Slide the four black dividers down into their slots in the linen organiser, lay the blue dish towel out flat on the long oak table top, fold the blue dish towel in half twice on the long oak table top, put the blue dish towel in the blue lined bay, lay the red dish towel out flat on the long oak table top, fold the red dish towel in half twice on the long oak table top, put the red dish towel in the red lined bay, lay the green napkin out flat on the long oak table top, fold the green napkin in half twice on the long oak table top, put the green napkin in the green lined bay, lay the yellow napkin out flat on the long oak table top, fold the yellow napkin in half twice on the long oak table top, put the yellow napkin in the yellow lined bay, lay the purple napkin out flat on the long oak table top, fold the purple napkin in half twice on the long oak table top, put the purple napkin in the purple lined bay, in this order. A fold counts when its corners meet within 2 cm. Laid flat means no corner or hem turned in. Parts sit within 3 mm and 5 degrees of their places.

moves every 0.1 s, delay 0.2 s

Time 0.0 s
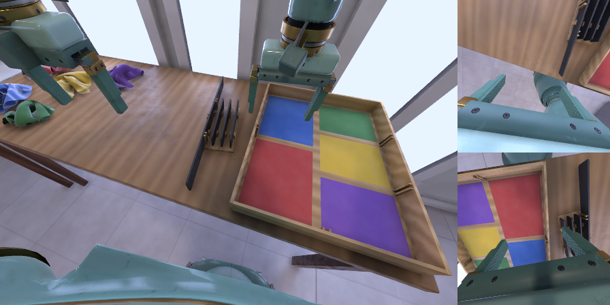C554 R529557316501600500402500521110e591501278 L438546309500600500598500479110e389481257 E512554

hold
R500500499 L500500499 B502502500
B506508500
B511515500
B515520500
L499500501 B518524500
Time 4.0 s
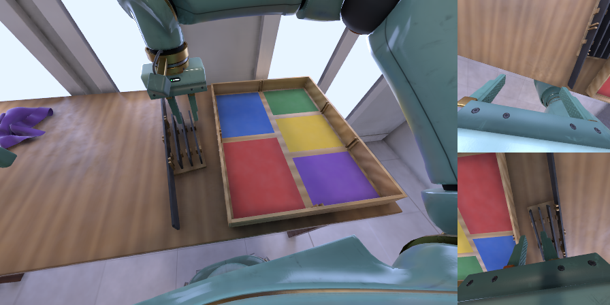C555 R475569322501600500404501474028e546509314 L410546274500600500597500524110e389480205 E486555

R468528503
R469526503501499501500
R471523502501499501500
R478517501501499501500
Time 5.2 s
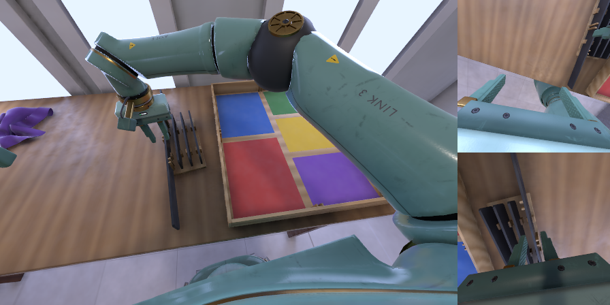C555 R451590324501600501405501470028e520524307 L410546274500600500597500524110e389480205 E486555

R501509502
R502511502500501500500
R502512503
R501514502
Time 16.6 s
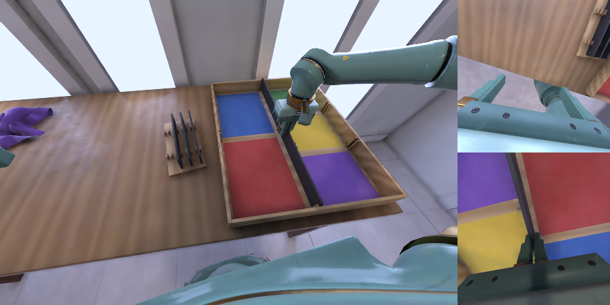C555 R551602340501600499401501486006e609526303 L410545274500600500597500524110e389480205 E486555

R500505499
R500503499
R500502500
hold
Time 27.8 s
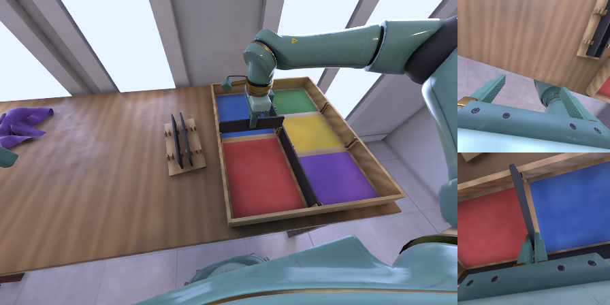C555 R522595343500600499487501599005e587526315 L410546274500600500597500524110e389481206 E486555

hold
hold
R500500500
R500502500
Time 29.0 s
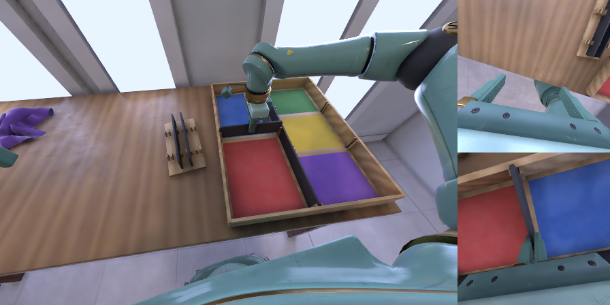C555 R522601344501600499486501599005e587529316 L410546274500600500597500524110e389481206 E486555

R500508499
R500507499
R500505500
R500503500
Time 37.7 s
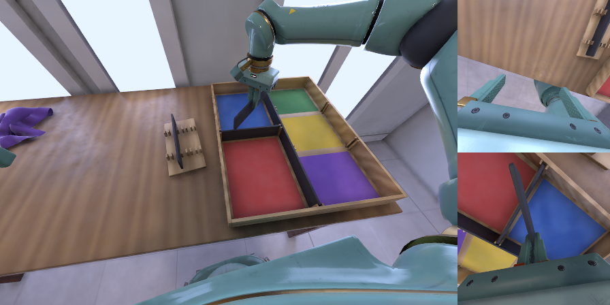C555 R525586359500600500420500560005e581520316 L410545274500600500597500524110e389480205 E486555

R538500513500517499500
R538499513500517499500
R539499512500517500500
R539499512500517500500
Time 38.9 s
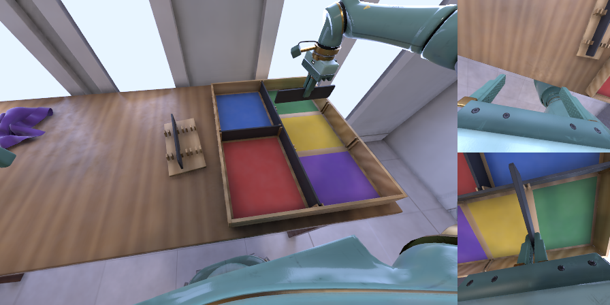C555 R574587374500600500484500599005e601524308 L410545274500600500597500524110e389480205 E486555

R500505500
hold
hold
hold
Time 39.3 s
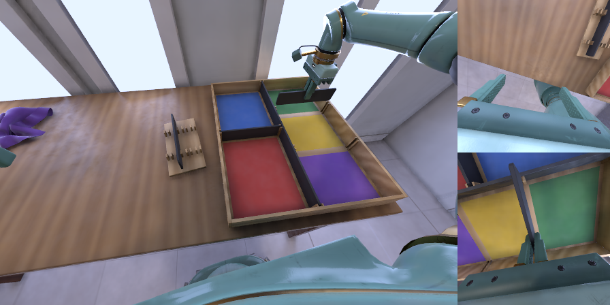C555 R575590375501600500486501599005e601525308 L410545274500600500597500524110e389480205 E486555

R500500500
R501501500
R501501499
R502502499
R502503499
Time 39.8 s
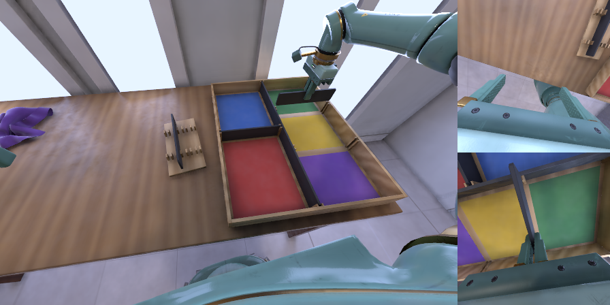C555 R575590375501600500486500599005e601525308 L410545274500600500597500524110e389480205 E486555

R501503499
R500503499
R500504499
R500504500
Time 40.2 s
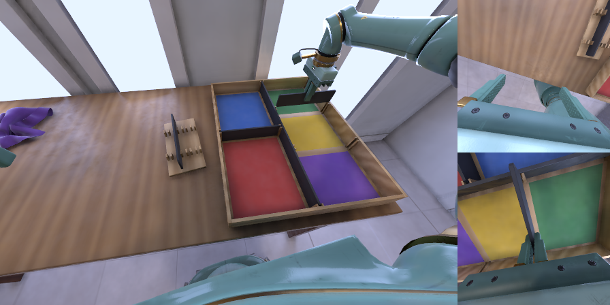C555 R575592375501600500486500599005e602526308 L410545274500600500597500524110e389480205 E486555

R500503500
R500504500
R500504500
R500502500
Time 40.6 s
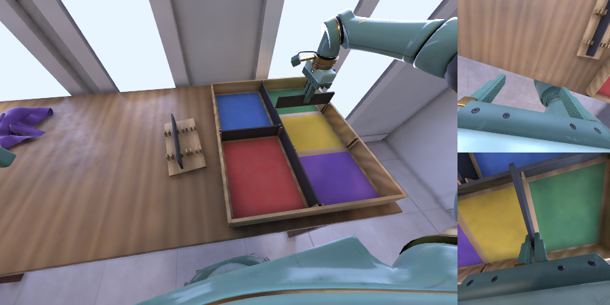C555 R575594375501600499486501599005e602527308 L410546274500600500597500524110e389480205 E486555

R500501500
hold
hold
hold
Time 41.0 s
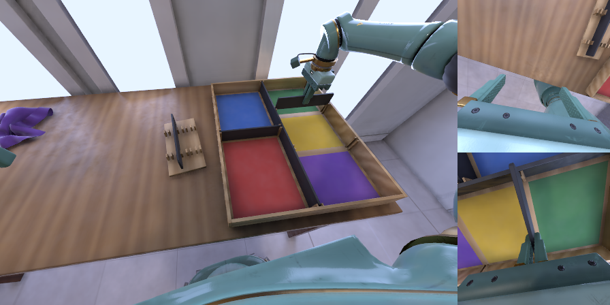C555 R575595375501600499486501599005e602528309 L410545274500600500597500524110e389480205 E486555

R500501500
R500503500
R501505500
R501506500
R500508500
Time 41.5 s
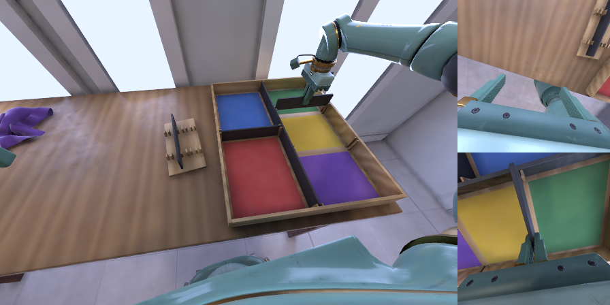C555 R575596375501600499486501599005e601528309 L410545274500600500597500524110e389480205 E486555

R500509500
R500509500
R500508500
R500508500
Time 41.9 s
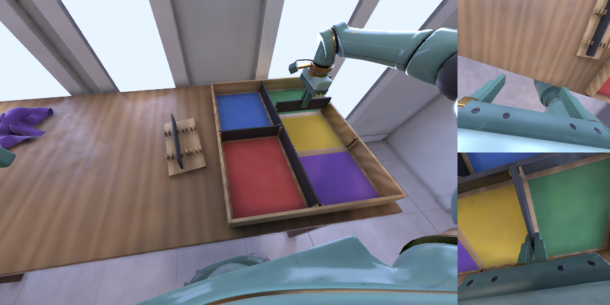C555 R575600375501600499486501599005e601530309 L410545274500600500597500524110e389480205 E486555

R500509500
R500509499
R500507499
R501505499
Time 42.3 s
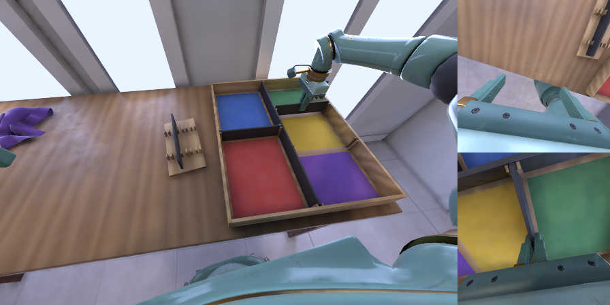C555 R575604375501600499486501599005e601532309 L410545274500600500597500524110e389480205 E486555

R501504500
hold
hold
hold
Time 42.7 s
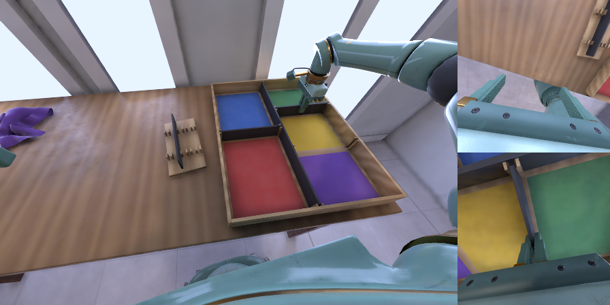C555 R576605375501600500486500599005e601533310 L410546274500600500597500524110e389480206 E486555

R500503500500500500514
R500503500500500500512
hold
hold
hold
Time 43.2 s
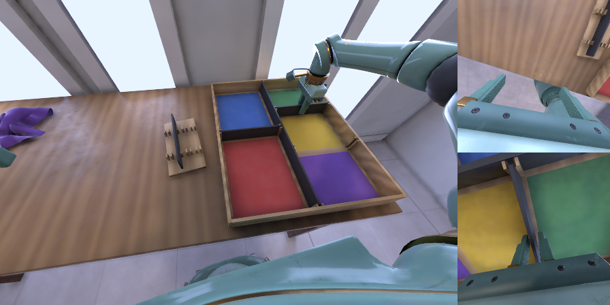C555 R575606375501600499486501599019e601533309 L410546274500600500597500524110e389480205 E486555

hold
hold
R501495499
R501489499
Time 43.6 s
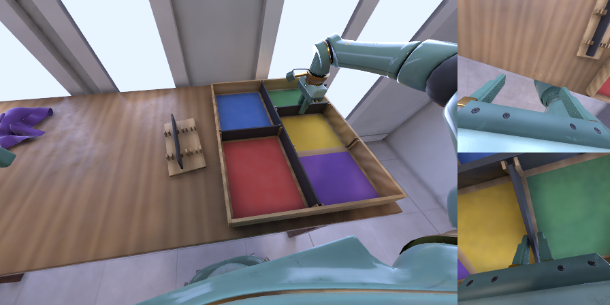C555 R575606375501600500486500599017e601533309 L410545274500600500597500524110e389480205 E486555

R501481499
R500475499
R495473499500498500500
R489477497500495500500
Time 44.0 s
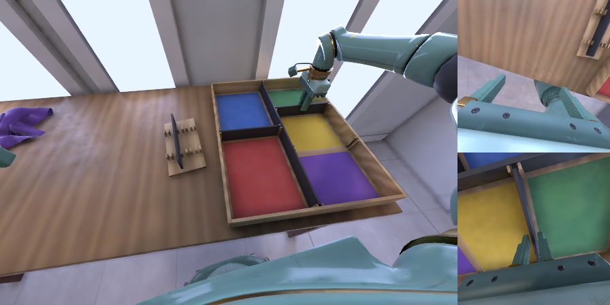C555 R576600375501600500486500599017e602531309 L410545274500600500597500524110e389480205 E486555

R476485493500490500500
R465493489500486500500
R460497487500484500500
R460499485499483500500
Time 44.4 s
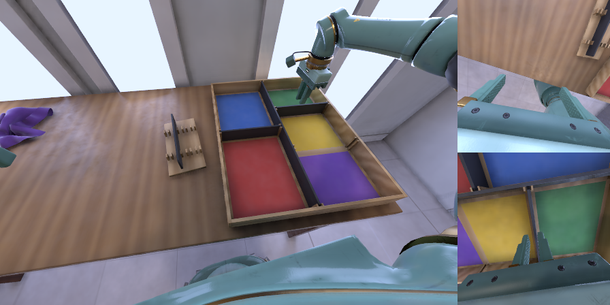C555 R568592373501600500475500597017e601526309 L410545274500600500597500524110e389480205 E486555

R460499485499483500500
R459498486500483501500
R459498487500483501500
R460499487500483500500
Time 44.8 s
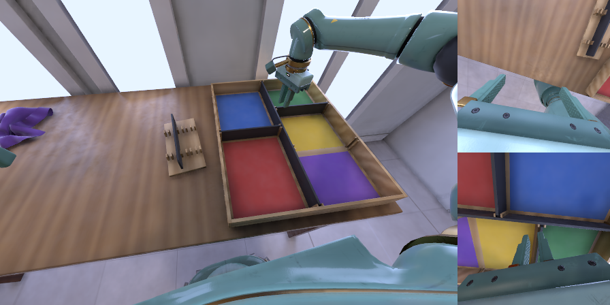C555 R550592367501600500452501587017e596525311 L410545274500600500597500524110e389480205 E486555

R460500487500483500500
R459500486500483500500
R458499485500483500500
R459499486500483501500
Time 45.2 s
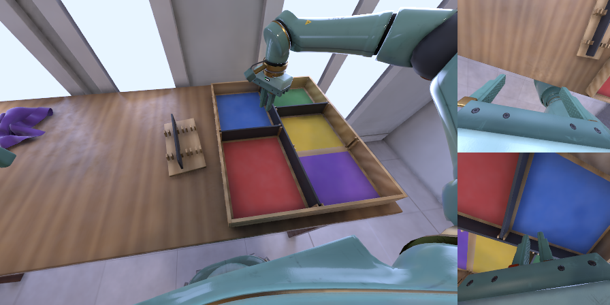C555 R533591361501600500431501572017e588524314 L410545274500600500597500524110e389480205 E486555

R459499486500483501500
R460499485500483500500
R460499485500483500500
R460500486500483500500
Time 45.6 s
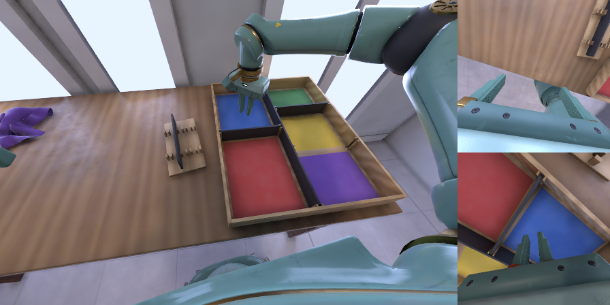C555 R514591355501600501414500551017e577523317 L410545274500600500597500524110e389480205 E486555

R460499486500483500500
R460499486500483501500
R459499486500483501500
R459499486500483500500
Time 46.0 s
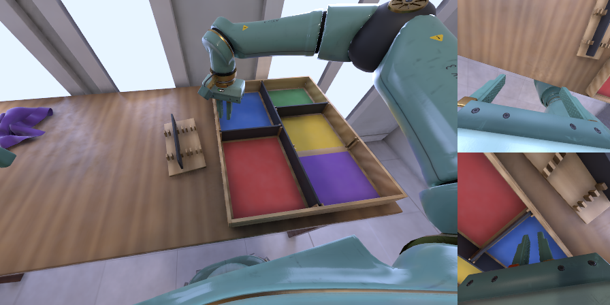C555 R497591349501600501404501527017e563523319 L410545274500600500597500524110e389480205 E486555

R459498486500483500500
R459498485500483501500
R459498486500483501500
R459498486500483500500
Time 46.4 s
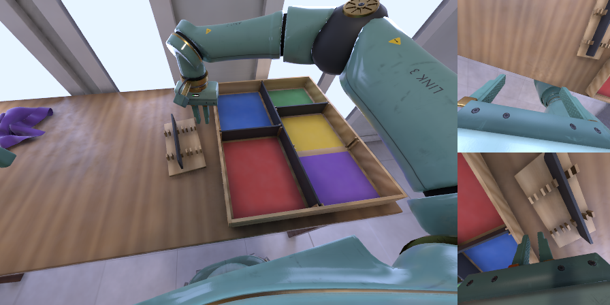C555 R479591343501600500400501502017e547523318 L410546274500600500597500524110e389480205 E486555

R460499486500483500500
R464502487501484501500
R478508492501491501500
R492514497
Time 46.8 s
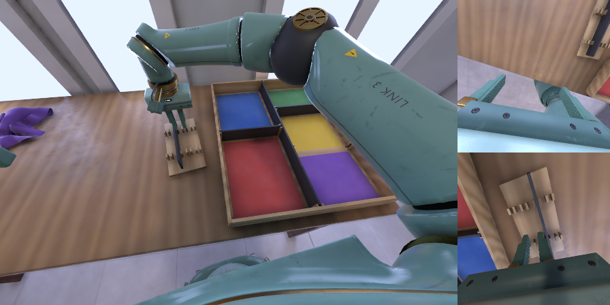C555 R461591337501600500403501476017e530525312 L410546274500600500597500524110e389480205 E486555

R498517500
R500518501500500500500
R501518500
R501517500
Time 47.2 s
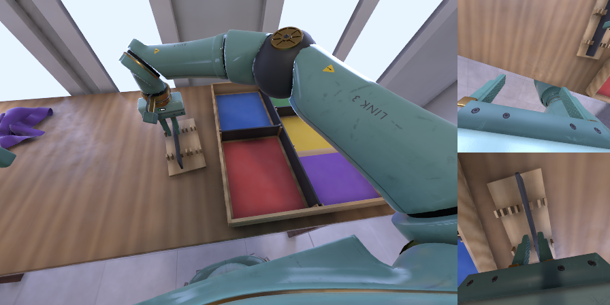C555 R457597336500600500404501471017e523529309 L410545274500600500597500524110e389480205 E486555

R501512500
R500507500
R500503500
hold
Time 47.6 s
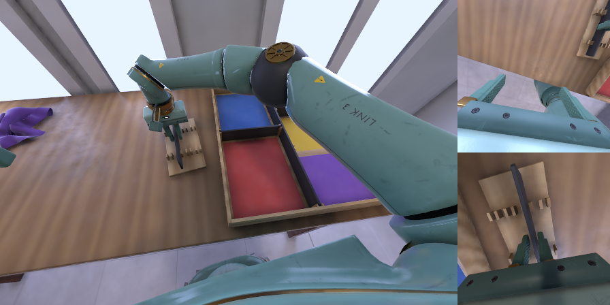C555 R457603336501600500404501471017e523533309 L410545274500600500597500524110e389480205 E486555

hold
R501499499500500500483
hold
hold
hold
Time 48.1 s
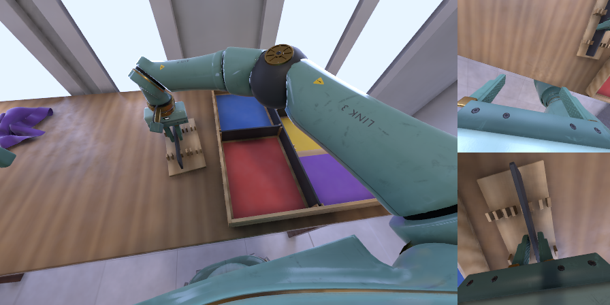C555 R457604336501600500404501471009e523534309 L410546274500600500597500524110e389480205 E486555

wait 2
R500497500
R500494500
R500488500
R501483500
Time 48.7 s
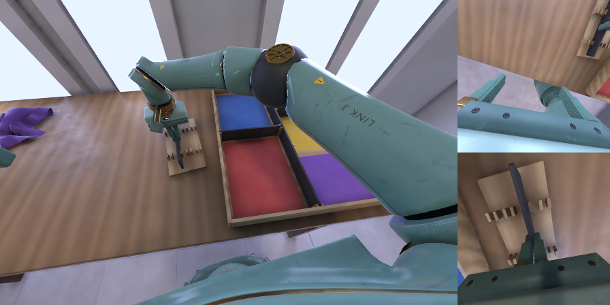C555 R457604336501600500404501471005e523534309 L410546274500600500597500524110e389480205 E486555

R501477499
R501472499
R502471499
R507473499500502500500
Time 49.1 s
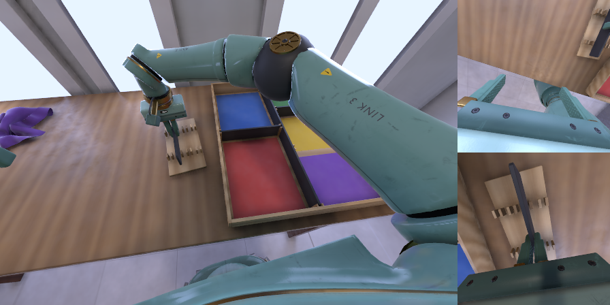C555 R457597336501600501404501471005e523529310 L410546274500600500597500524110e389480205 E486555

R521483498500509500500
R535493497500515500500
R543498497499517500500
R544499497499517500500
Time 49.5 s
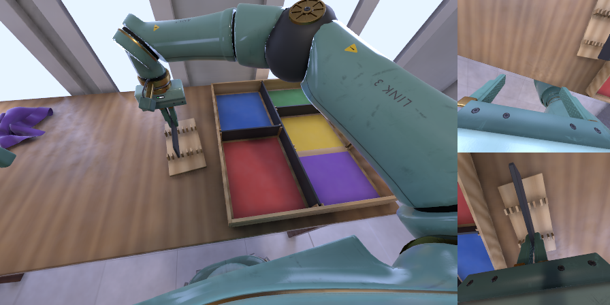C555 R461586336501600501403501476005e529522312 L410546274500600500597500524110e389480205 E486555

R544500497499517500500
R544500497499517499500
R545500497499517499500
R544500496500518499500
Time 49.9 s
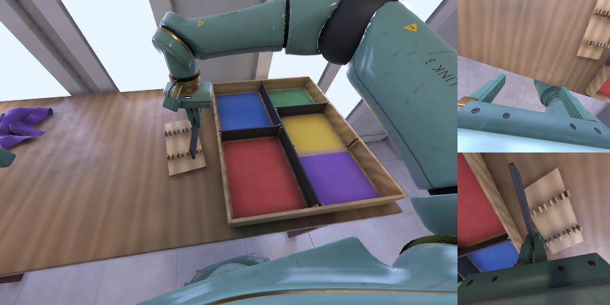C555 R480586335500600501400500502005e549519317 L410546274500600500597500524110e389480205 E486555

R544500496500518500500
R544500497499517500500
R545501496499517499500
R546501495500518499500
